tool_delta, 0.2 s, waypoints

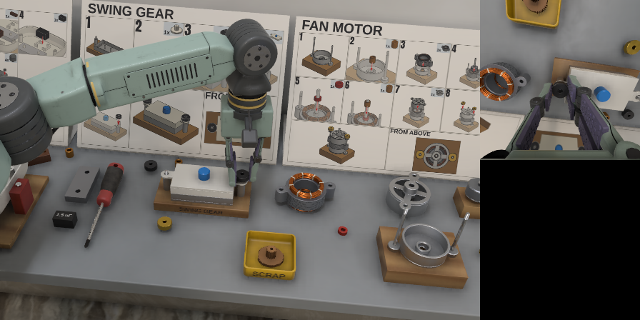R 33 608 732, 0 100 0, -100 0 -6, 24. Camera 686, 3 62 78, 100 -5 0

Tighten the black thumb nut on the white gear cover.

R500500500500500562491
